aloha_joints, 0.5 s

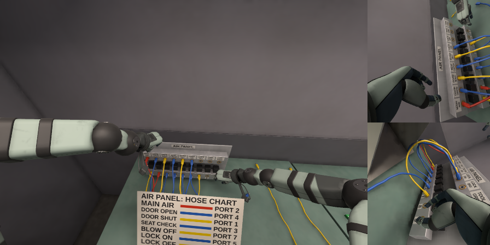R joints 101 42 41 97 2 -8 -114, 529 -147 938, 28 4 -96, 23 97 11, 17, tips 13 19 105, 13 60 105, 5 37 62, -8 34 55. L joints 154 36 41 128 43 11 -55, 497 179 1201, 35 32 -88, -77 63 -8, 17, tips 12 -19 105, 13 -60 105, 5 -36 62, -8 -34 55. Torso joints 845. Base. Camera 143 9 1595, 81 9 -58, 11 -99 0
[2.695, 0.637, 0.712, 2.239, 0.752, 0.198, -0.952, 0.21, 0.012, -0.019, 0.105, 0.013, -0.060, 0.105, 0.005, -0.036, 0.062, -0.008, -0.034, 0.055, 1.763, 0.732, 0.709, 1.686, 0.034, -0.136, -1.991, 0.21, 0.013, 0.019, 0.105, 0.013, 0.060, 0.105, 0.005, 0.037, 0.062, -0.008, 0.034, 0.055, 0.845, 0.000, 0.000, 0.000]

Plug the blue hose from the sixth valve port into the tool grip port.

[2.689, 0.637, 0.711, 2.242, 0.751, 0.206, -0.952, 0.22, 0.012, -0.018, 0.105, 0.013, -0.060, 0.105, 0.005, -0.036, 0.063, -0.008, -0.034, 0.054, 1.806, 0.825, 0.673, 1.707, 0.082, -0.119, -1.930, 0.21, 0.013, 0.019, 0.105, 0.012, 0.060, 0.105, 0.005, 0.037, 0.062, -0.008, 0.034, 0.054, 0.847, 0.000, 0.000, 0.000]
